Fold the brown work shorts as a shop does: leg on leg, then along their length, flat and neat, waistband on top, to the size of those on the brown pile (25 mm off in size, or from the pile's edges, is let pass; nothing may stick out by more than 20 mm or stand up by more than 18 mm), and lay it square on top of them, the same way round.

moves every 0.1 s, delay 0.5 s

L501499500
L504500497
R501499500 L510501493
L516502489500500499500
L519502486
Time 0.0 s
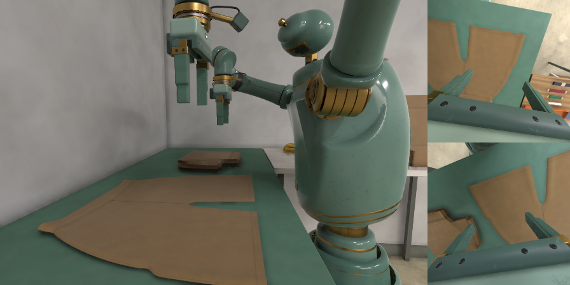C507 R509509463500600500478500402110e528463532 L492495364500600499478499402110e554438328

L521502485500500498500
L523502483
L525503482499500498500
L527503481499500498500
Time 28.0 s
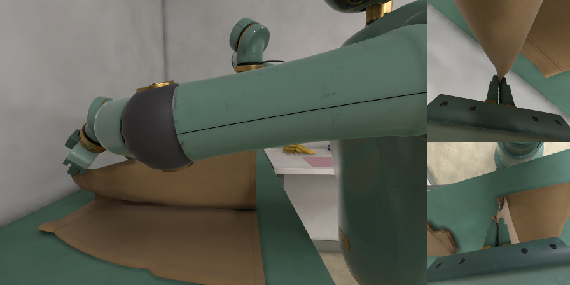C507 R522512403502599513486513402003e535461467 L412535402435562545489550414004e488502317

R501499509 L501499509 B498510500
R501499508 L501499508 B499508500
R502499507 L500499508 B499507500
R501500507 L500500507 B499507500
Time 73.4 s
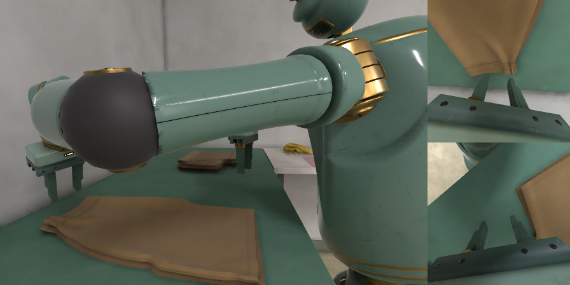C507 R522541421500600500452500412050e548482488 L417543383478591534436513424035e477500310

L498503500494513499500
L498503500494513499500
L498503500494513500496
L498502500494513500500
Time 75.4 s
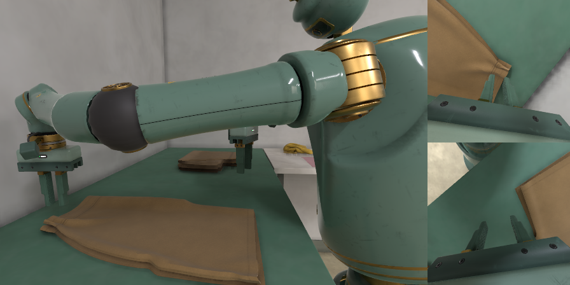C507 R522541421500600500453500412050e548482488 L412550383500600505400500503016e470500337

L501499500500501500503
hold
L500499500500500500496
hold
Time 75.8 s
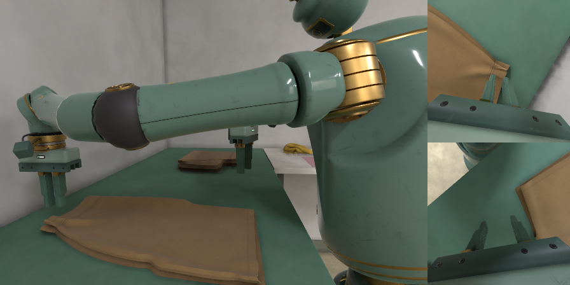C507 R522541421500600500452500412050e548482488 L411551383500600500401500514016e470500340

hold
hold
L501503499
L502506499500500501496
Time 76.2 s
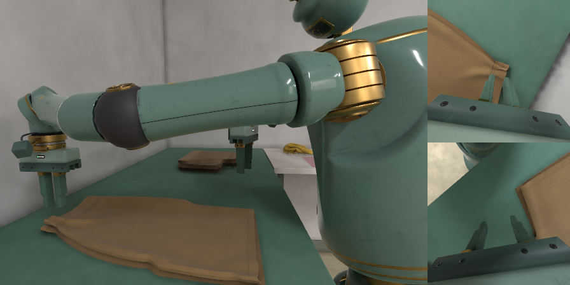C507 R522541421500600500453500412050e548482488 L411551383501600500401501514017e470500341

L502509499
L502510499
L502512500
L502512500
L501511497
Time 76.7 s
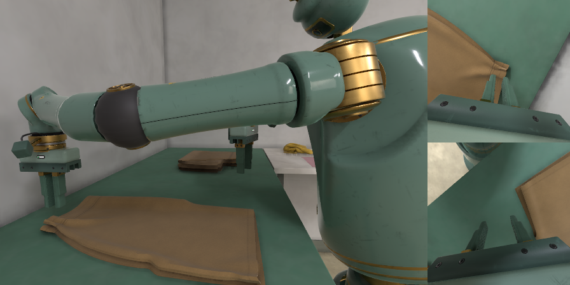C507 R522541421500600500452500412050e548482488 L411552383500600500401500515011e470500340

L500510496500499500503
L500508495
L501507496500500500496
hold
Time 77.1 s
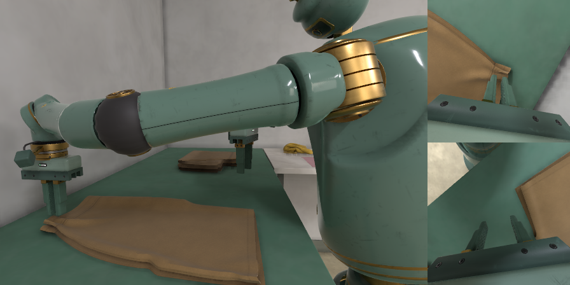C507 R522541421500600500452500412050e548482488 L412557383500600500401500515011e470503340

L500501499500500501496
hold
L500499499500500500500
hold
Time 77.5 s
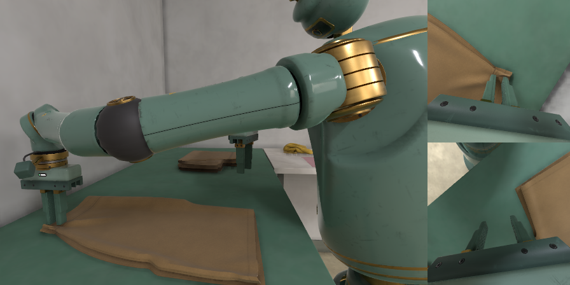C507 R522541421500600500452500412050e548482488 L412561381500600500401500514014e471505339

hold
hold
L501501500
L501502500
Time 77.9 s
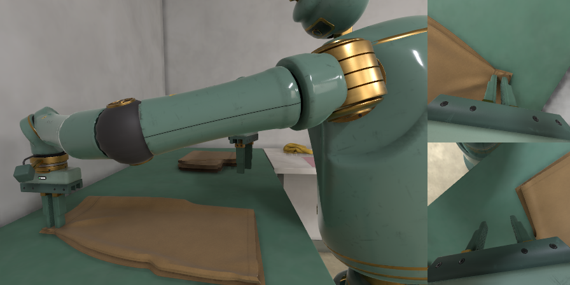C507 R522541421500600500452500412050e548482488 L412562381499600500401499514010e471505338

L500503499
L500503499
L501503500
L501503500
hold
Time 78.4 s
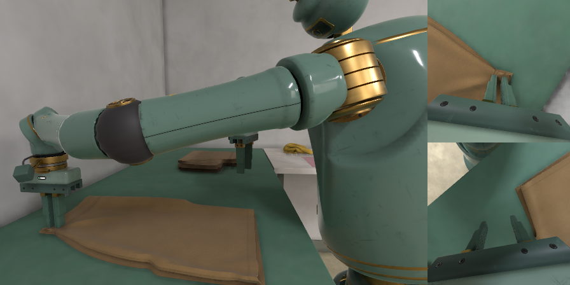C507 R522541421500600500452500412050e548482488 L412562381500600500401500514010e471505338

hold
hold
L500504499
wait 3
L501493501500500499506
L502484502
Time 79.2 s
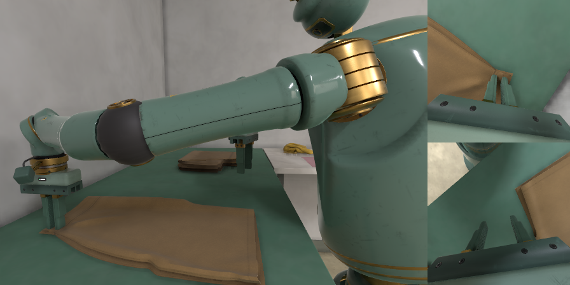C507 R522541421500600500452500412050e548482488 L412562381499600500401499514010e471505338

L504481504
L506483505500500500507
L510487509
L515490513500501500507
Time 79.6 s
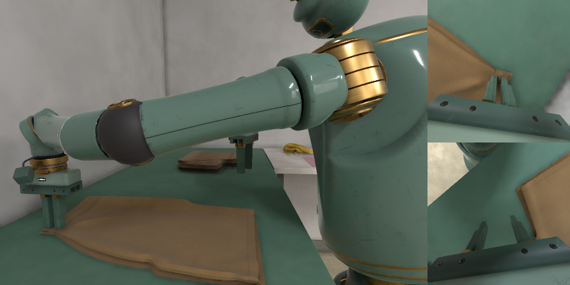C507 R522541421500600500452500412050e548482488 L412562381500600500401500514016e471505339

L522492518
L528493522500500499507
L534495526
L539495528500500499508
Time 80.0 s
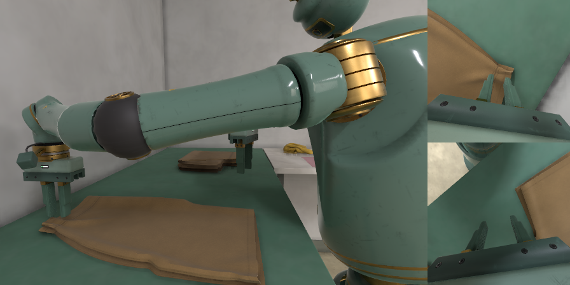C507 R522541421500600500453500412050e548482488 L414555384500600500401500514023e470502337

L541496529
L541497529500500499506
L539499525
L536500522500500499504
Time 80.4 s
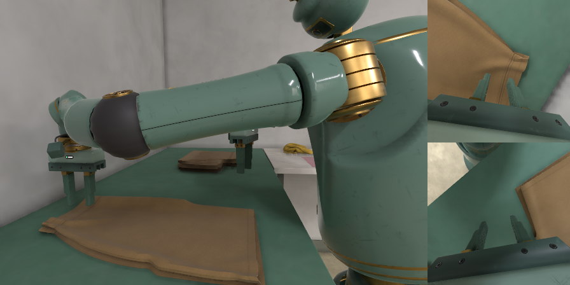C507 R522541421500600500452500412050e548482488 L426552393500600500401500514037e470502336

L533502519
L531505516500500500503
L529507513
L526508511
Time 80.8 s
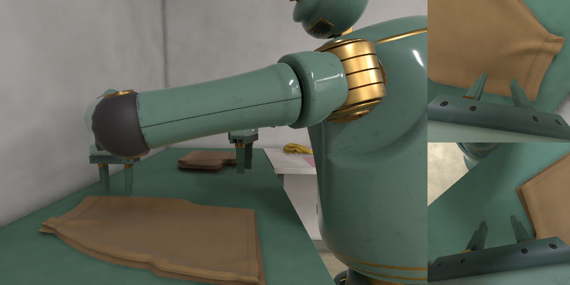C507 R522541421500600500452500412050e548482488 L443551404500600500401500514051e470502337

L522507509
L519507508
L511504504
L504501501500500499505
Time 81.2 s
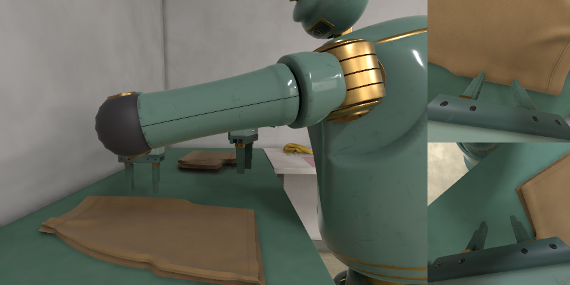C507 R522541421500600500453500412050e548482488 L457553411500600500401500514058e470503340

hold
hold
L500499500500500500497
hold
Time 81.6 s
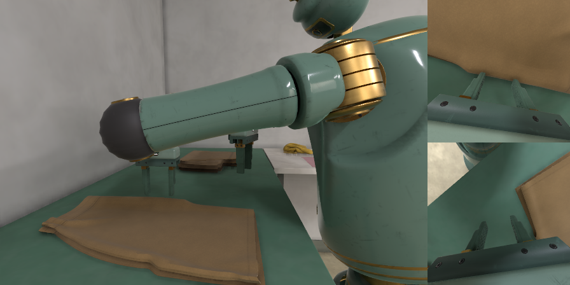C507 R522541421500600500452500412050e548482488 L464556414500600500401500514058e471504342

hold
hold
hold
hold
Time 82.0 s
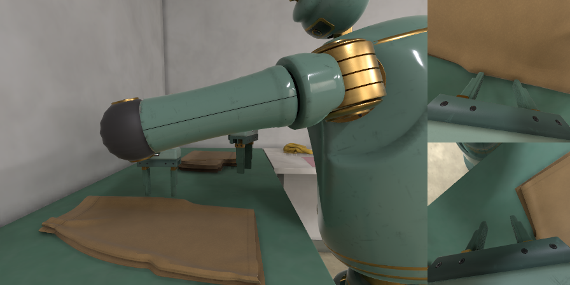C507 R522541421500600500452500412050e548482488 L464556414501600500401501514060e471504342

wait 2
L500501498
L500503495
L500505495500500501500
L500506496
L500507498
L501508500
L501508501
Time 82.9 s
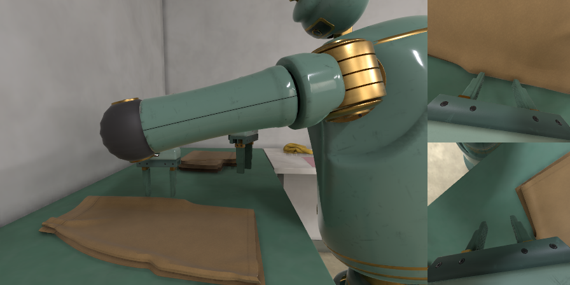C507 R522541421500600500452500412050e548482488 L464556413501600500401501514060e471505341

L500507500
L500504500
hold
hold
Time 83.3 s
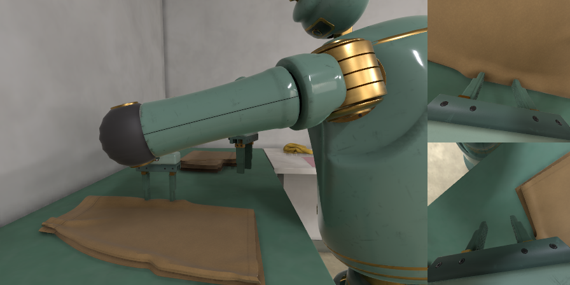C507 R522541421500600500452500412050e548482488 L464560412500600500401500514060e471507340

hold
L500501499
L500502499
L501503500
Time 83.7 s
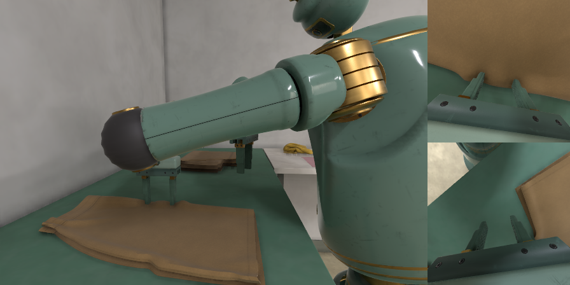C507 R522541421500600500452500412050e548482488 L464561413500600500401500514060e471508340

L501503500
L501503499
L500503499
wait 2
L501503499
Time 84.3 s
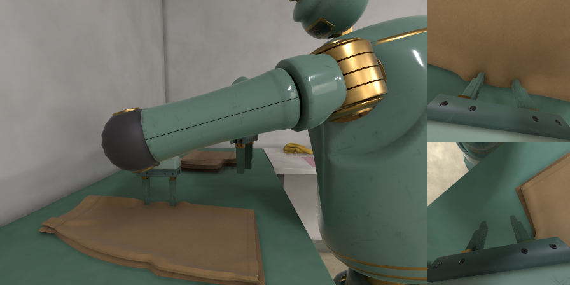C507 R522541421500600500452500412050e548482488 L464562413500600500401500514060e472508340

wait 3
L499492499
L497482499
L491480500
L485485501
L473490504500501499500
L461493506
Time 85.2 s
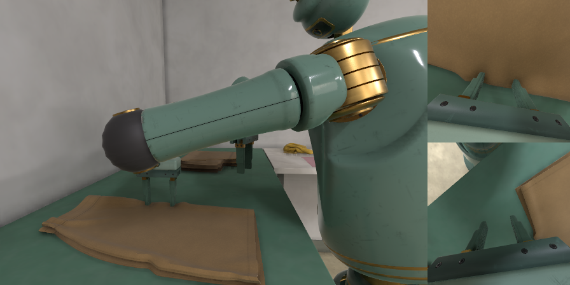C507 R522541421500600500452500412050e548482488 L464562413499600500401499514060e472508340

L458496507500500500500
L458498507
L462501507
L467503506
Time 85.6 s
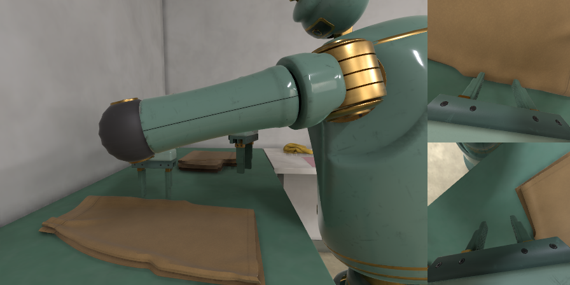C507 R522541421500600500453500412050e548482488 L459555413500600500401500514060e470504342

L472504505
L477504504
L487502502
L496500501
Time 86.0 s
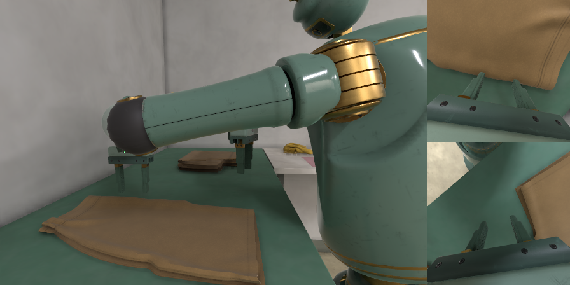C507 R522541421500600500452500412050e548482488 L441554416501600499401502515060e471503352

hold
hold
L497501499
L495503497501500501500
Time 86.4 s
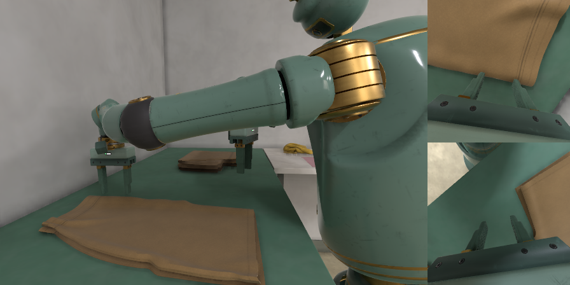C507 R522541421500600500452500412050e548482488 L430556418502600499401502515060e472503360

L496504497
L497505498500499501500
L499507500
L500508500
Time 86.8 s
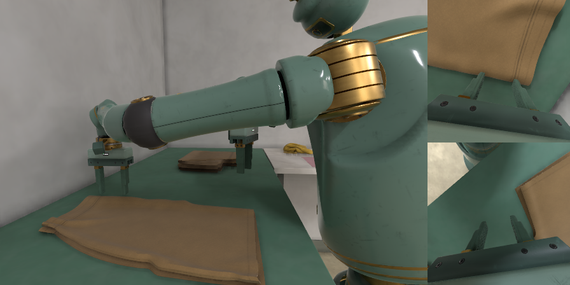C507 R522541421500600500453500412050e548482488 L429556418501600499401501515060e472503361

L500508500
L500506500
hold
L501501500
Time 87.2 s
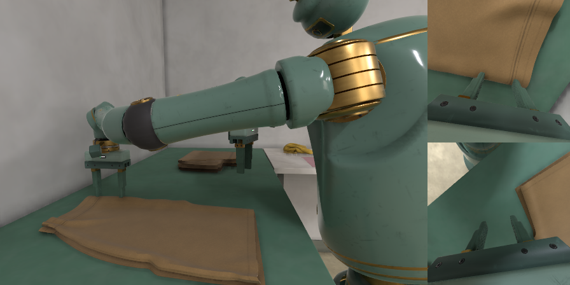C507 R522541421500600500452500412050e548482488 L427558418500600500401500514060e472504361

hold
hold
hold
L500501500
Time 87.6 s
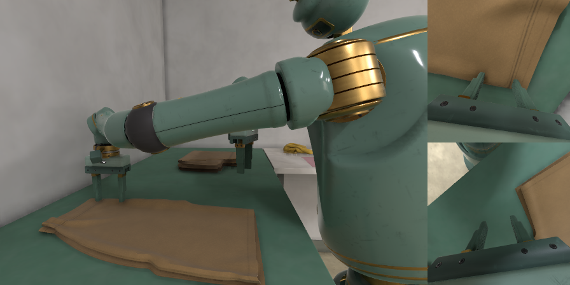C507 R522541421500600500452500412050e548482488 L427562418500600500401500514060e473505361

L500503500
L501504500
L501505499
hold
L500504499
hold
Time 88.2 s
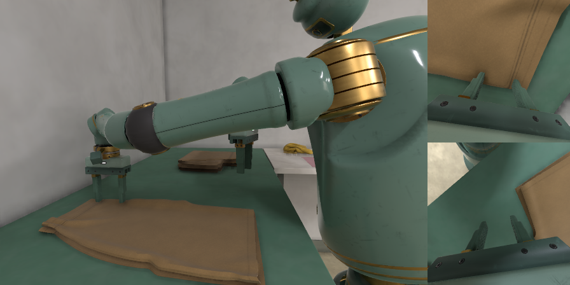C507 R522541421500600500452500412050e548482488 L427562418499600500401499514060e473505361

hold
L501505499
hold
L500504499
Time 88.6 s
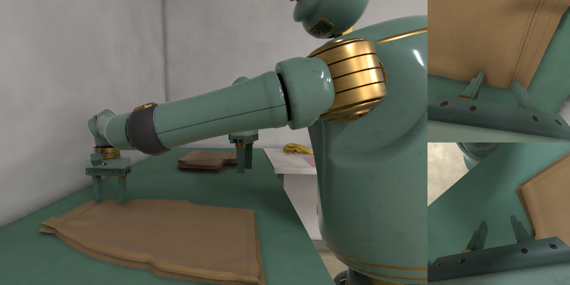C507 R523541421500600500452500412050e548482488 L427563418499600500401499514060e473506361

hold
hold
L501505499
hold
hold
L500504499
hold
hold
L501505499
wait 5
L500504499
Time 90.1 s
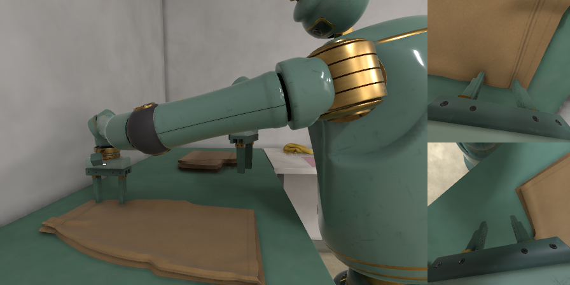C507 R523541421500600500452500412050e548482488 L427563418499600500401499514060e473506361

hold
hold
L501505499
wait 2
L500495498500500499500
L499485497500500499497
L496481495502500499500
L494483491504500498500
L487488482506500498500
L481492475508500499500
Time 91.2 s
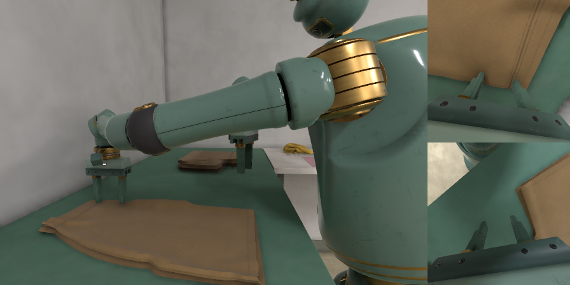C507 R522541421500600500452500412050e548482488 L427562418499600500401499514060e473505361

L480496472507500499500
L483500475505500499503
L486504479503500500500
L489506483
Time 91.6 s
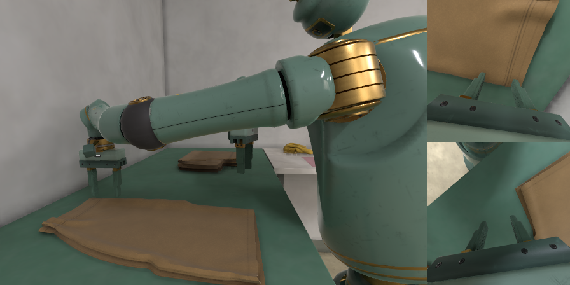C507 R522541421500600500453500412050e548482488 L424555414501600506401501514057e471503356

L494505490500500501496
hold
hold
hold
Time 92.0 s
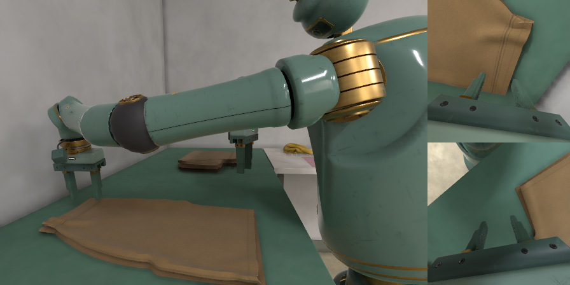C507 R522541421500600500452500412050e548482488 L416555403503599514401501514060e471503350

hold
hold
L501501500500500499500
L501503500501500498500
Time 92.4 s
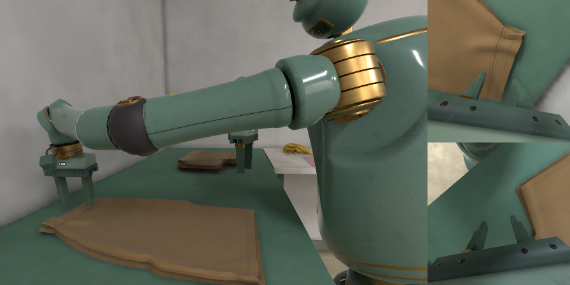C507 R522541421500600500452500412050e548482488 L414557401502599514401500514056e471504349

L500505500501500498500
L500506500501500497500
L501506500501500497500
L501505500501500498500
L501505500501500498500
L501504500501500498500
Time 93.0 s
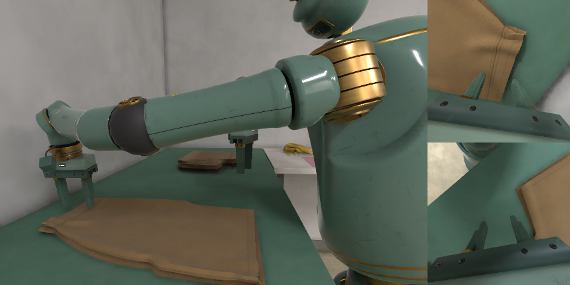C507 R522541421500600500453500412050e548482488 L414558401504599514401502514056e471504350

hold
L500500500
hold
hold
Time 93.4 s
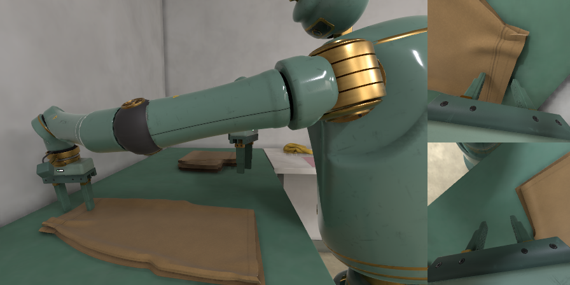C507 R522541421500600500453500412050e548482488 L414560401508598516401506514056e471504353

hold
L501501500
L501502499
L501502499
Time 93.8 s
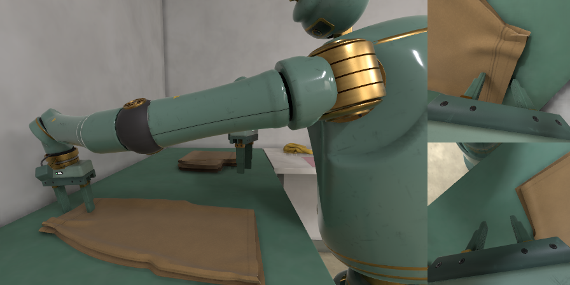C507 R522541421500600500453500412050e548482488 L414561401510598516401507514056e471504355

L500502500
L500503500
L500502500
L500502500
L500503500
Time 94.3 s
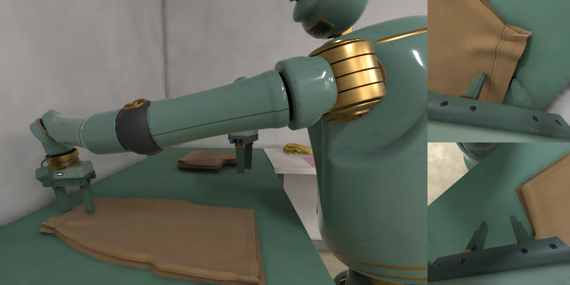C507 R522541421500600500452500412050e548482488 L414562401510598516401507514056e471505354

hold
hold
hold
hold
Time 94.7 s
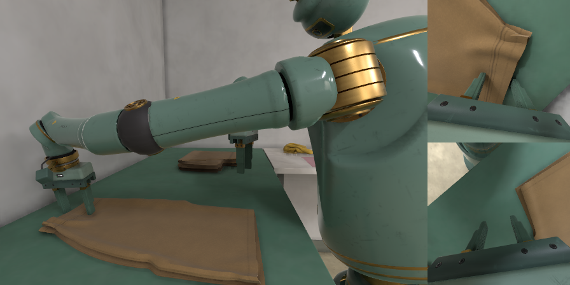C507 R522541421500600500452500412050e548482488 L414563401510598516401507514056e472505355

hold
L501502499500500500495
L502502499
L503502499500500499495
L503502500
L503503500500500499495
L503502500
L503502499500500499495
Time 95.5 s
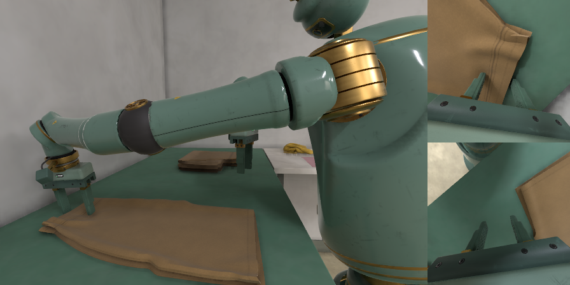C507 R522541421500600500452500412050e548482488 L415563401510598516401507514051e471505355

L504503499
L503503499500500499496
L503502499
L503503500499500499495
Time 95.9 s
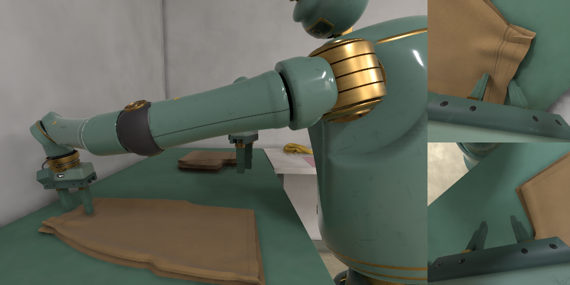C507 R522541421500600500452500412050e548482488 L416563400511598516401509514042e471505355

L504503499
L504503499500500499496
L504503499
L503502499500500499495
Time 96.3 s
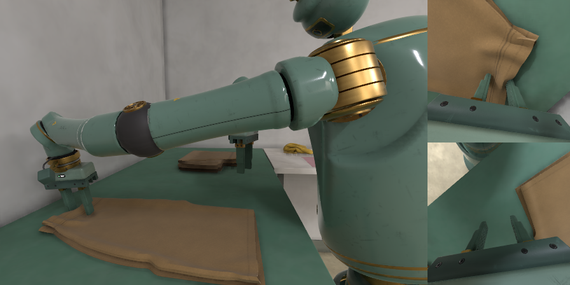C507 R522541421500600500452500412050e548482488 L417563400513598516402510514034e471505354

L504502499499500499500
L503503499499500499495
L503503499
L504503499500500500494
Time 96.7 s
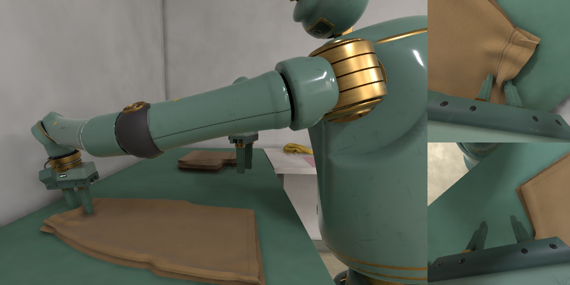C507 R522541421500600500453500412050e548482488 L418563400514598516402511514025e471506353

L504503499
L503503499500500500495
L503503499
L502504499500500500497
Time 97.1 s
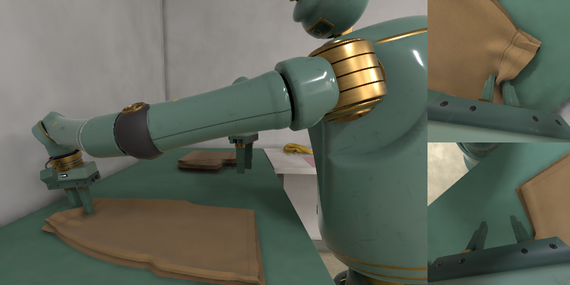C507 R522541421500600500452500412050e548482488 L419563400515598516402513514018e471506352

L501503499
hold
hold
L500503499499500500497
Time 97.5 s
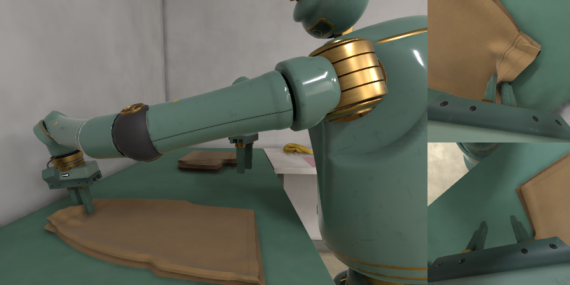C507 R523541421500600500452500412050e548482488 L420562400514598516402512514010e471507350

hold
hold
L501502499500500500500
hold
hold
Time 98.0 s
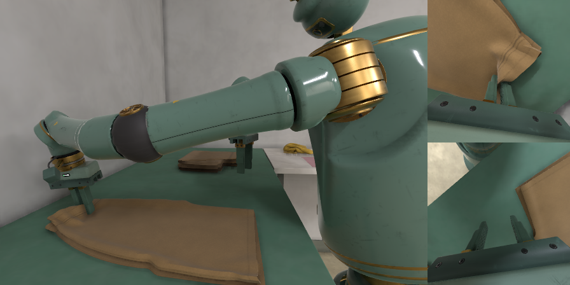C507 R523541421500600500452500412050e548482488 L420562400514598516402512514008e471507350

L500503499
hold
hold
hold
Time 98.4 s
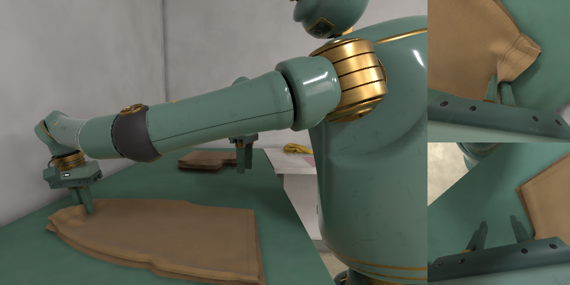C507 R522541421500600500452500412050e548482488 L420562400515598516402512514008e471507349

R501499503 L502498499
R501499507500500500503 L503494499
R502499509500501500500 L504490499500500501500
R503498509500501500494 L505487500500500502500
R503498510 L506486499
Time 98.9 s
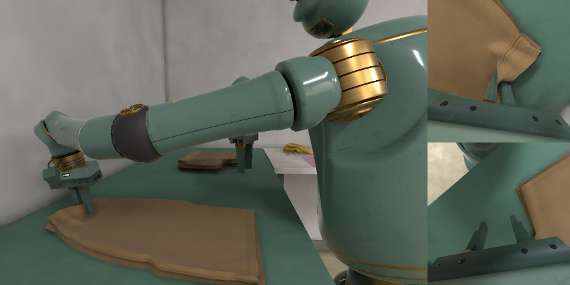C507 R522541421500600500452500412050e548482488 L420562400515598516402512514008e471507350

R503498512 L506485499500501501500
R503498513500501500500 L506483499500501501500
R503498513500501500496 L507483499500500502500
R503498514 L509482498
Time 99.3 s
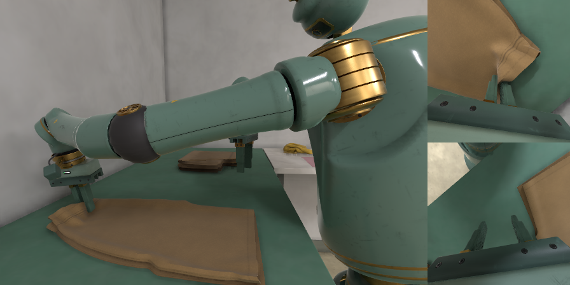C507 R523541424500600500452500412053e550482491 L421559400514598516402511514008e471506346

R504498515500501500500 L510482498500500501500
R504498516 L510481499500500501500
R504498516501501500497 L511481499500500501500
R504497517501501500500 L512480499501500502500
